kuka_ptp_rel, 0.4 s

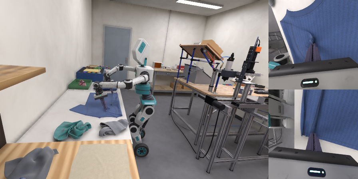R joints 95 10 -111 70 -63 86 -42, 442 -55 845, -34 -4 -94, 93 11 -35, 2. L joints 78 53 -81 58 89 -105 -78, 461 459 846, -34 -4 -94, 93 11 -34, 3. Torso joints 331. Base. Camera 287 1750 1455, -8 -95 -29, -99 5 9

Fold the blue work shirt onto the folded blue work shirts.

R: PTP_REL {A1 -0.06, A2 -0.16, A3 0.03, A4 -0.37, A5 0.00, A6 0.11, A7 -0.17}
R: GRIP(1.8)
L: PTP_REL {A1 0.01, A2 -0.10, A3 -0.01, A4 -0.26, A5 -0.05, A6 0.01, A7 -0.17}
L: GRIP(1.0)
